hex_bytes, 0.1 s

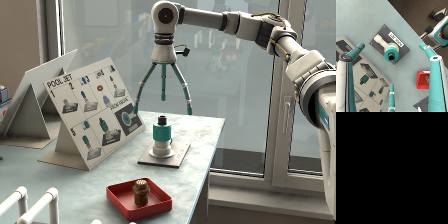R -7 464 1459, 0 100 0, -1 0 -100, 175, tips 0 -96 200, 84 48 200, -83 48 200. Base. Camera 638, 1 31 95, 100 -2 0

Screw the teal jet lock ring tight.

87084E7A8800800800000800800800800800800800800800800800800
